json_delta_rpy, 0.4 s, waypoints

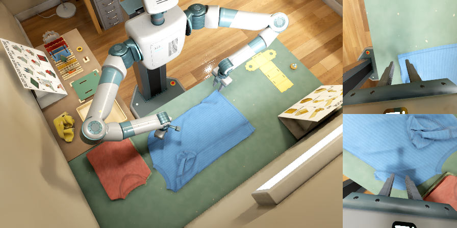R 458 -236 102, 1 1 -100, 51 -86 0, 39. L 375 243 75, 0 0 -100, 100 8 0, 41. Base. Camera 794 -418 1452, -29 20 -94, 55 83 1

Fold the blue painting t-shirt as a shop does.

{"right": {"position": {"x": -43.6, "y": -7.6, "z": -14.5}, "rotation": {"roll": -0.2, "pitch": 0.0, "yaw": 30.9}}, "left": {"position": {"x": 0.2, "y": 0.2, "z": 0.0}}}
